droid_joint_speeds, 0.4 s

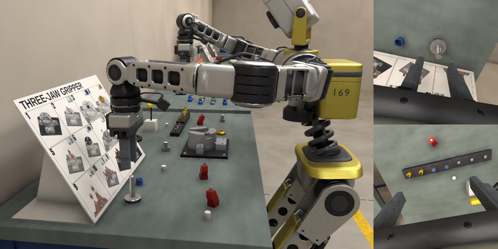R joints 101 59 -74 90 -84 115 -146, 445 -338 1085, 0 0 -100, 0 100 0, 110. L joints 101 62 -98 84 -85 92 -158, 480 387 964, -1 0 -100, 0 100 0, 40. Torso joints 382. Base. Camera 242 1135 1257, 13 -96 -26, -99 -13 0

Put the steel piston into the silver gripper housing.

[0.00, 0.00, 0.00, 0.00, 0.00, 0.00, 0.00, 0.00, -0.03, 0.03, -0.01, 0.02, -0.02, -0.04, -0.01, 0.70, 0.000, 0.000, 0.000, 0.000]
